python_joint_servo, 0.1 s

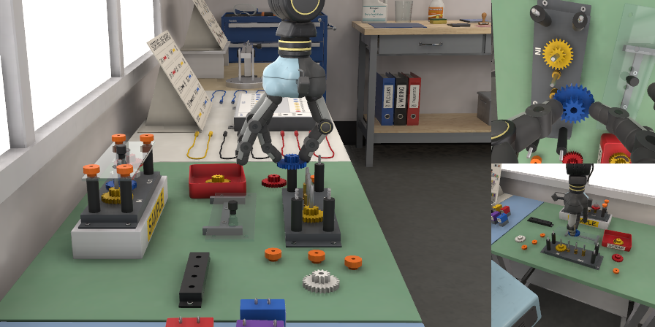R joints 11 34 25 124 -30 27 16, 584 97 136, 1 1 -100, 93 36 2, 31, tips 0 -24 176, 30 95 176, 0 30 178, -30 94 176. Torso joints 566. Base. Camera 284 1317 462, 29 -92 -27, -95 -30 -1
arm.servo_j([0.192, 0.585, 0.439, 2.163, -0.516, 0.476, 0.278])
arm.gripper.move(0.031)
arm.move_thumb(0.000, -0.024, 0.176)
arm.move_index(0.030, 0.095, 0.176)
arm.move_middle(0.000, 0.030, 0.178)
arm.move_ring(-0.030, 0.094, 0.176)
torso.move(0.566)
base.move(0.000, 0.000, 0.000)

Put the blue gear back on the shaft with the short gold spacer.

arm.servo_j([0.186, 0.580, 0.435, 2.175, -0.520, 0.470, 0.283])
arm.gripper.move(0.016)
arm.move_thumb(0.000, -0.016, 0.173)
arm.move_middle(0.000, 0.015, 0.174)
